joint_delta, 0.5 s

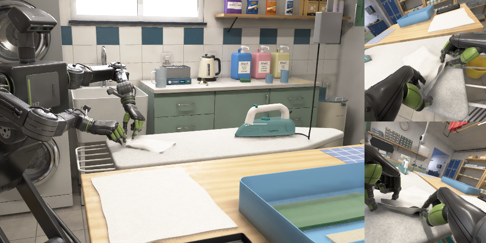R joints 75 9 -108 124 -3 -88 120, 380 132 20, 38 46 -80, 87 13 48, 0, tips 16 41 123, 17 56 124, 6 45 62, -10 43 56, -22 42 51. L joints 68 90 -82 139 64 -44 53, 342 237 16, -9 -29 -95, -98 19 3, 19, tips 15 -23 124, 16 -70 125, 6 -44 75, -10 -40 66, -21 -39 60. Torso joints 379. Camera 1248 -1046 462, -44 87 -24, 89 45 1

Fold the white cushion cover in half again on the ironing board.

R500500500499501501500500t501516493i502484493m500500500r500500500l500500500 L483510486500439551520484t500494500i500504500m500500500r500501500l500500500
